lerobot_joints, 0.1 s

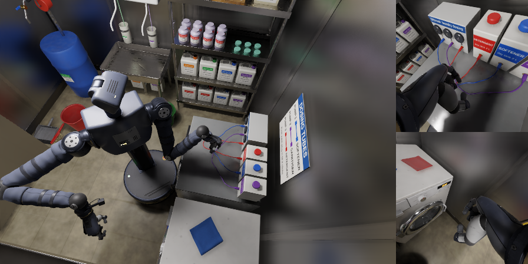R joints 81 83 -94 138 42 -64 93, 437 -288 184, 9 23 -97, 93 -36 0, 17, tips 17 24 106, 17 69 107, 6 44 74, -10 40 66, -22 39 59. L joints 23 -9 44 138 -35 -115 42, 353 441 171, 41 -17 -90, 22 -94 28, 16, tips 17 -25 106, 17 -69 108, 6 -43 74, -10 -40 66, -21 -39 60. Torso joints 778. Base. Camera 712 51 1303, -41 28 -87, 51 86 4
{"right_j1.pos": 80.6, "right_j2.pos": 83.4, "right_j3.pos": -94.2, "right_j4.pos": 138.1, "right_j5.pos": 41.9, "right_j6.pos": -63.9, "right_j7.pos": 93.2, "right_grip.pos": 18, "right_thumb_x.pos": 17.3, "right_thumb_y.pos": 24.4, "right_thumb_z.pos": 106.2, "right_index_x.pos": 17.0, "right_index_y.pos": 68.9, "right_index_z.pos": 107.3, "right_middle_x.pos": 6.4, "right_middle_y.pos": 43.6, "right_middle_z.pos": 74.1, "right_ring_x.pos": -9.8, "right_ring_y.pos": 40.3, "right_ring_z.pos": 66.0, "right_little_x.pos": -21.7, "right_little_y.pos": 38.8, "right_little_z.pos": 59.2, "left_j1.pos": 23.2, "left_j2.pos": -9.3, "left_j3.pos": 44.0, "left_j4.pos": 138.3, "left_j5.pos": -35.2, "left_j6.pos": -115.2, "left_j7.pos": 42.4, "left_grip.pos": 17, "left_thumb_x.pos": 17.0, "left_thumb_y.pos": -25.1, "left_thumb_z.pos": 106.4, "left_index_x.pos": 17.2, "left_index_y.pos": -68.7, "left_index_z.pos": 107.9, "left_middle_x.pos": 6.2, "left_middle_y.pos": -43.2, "left_middle_z.pos": 74.0, "left_ring_x.pos": -9.5, "left_ring_y.pos": -39.9, "left_ring_z.pos": 65.7, "left_little_x.pos": -21.1, "left_little_y.pos": -38.7, "left_little_z.pos": 59.6, "t1.pos": 777.7, "forward.pos": 0.0, "left.pos": 0.0, "turn_left.pos": 0.0}

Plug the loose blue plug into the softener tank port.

{"done": true}
